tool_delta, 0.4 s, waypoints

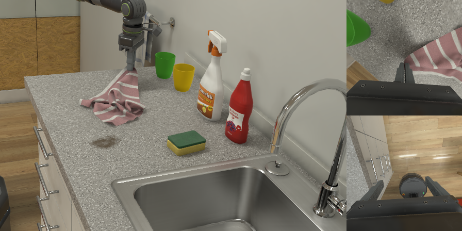R -510 592 1258, 0 100 0, -91 0 -41, 110. L -87 665 1632, 0 100 1, -33 1 -95, 2. Camera 1643, 4 46 89, 100 -9 0

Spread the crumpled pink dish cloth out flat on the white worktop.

R501500500500500500500 L453468511499500500498
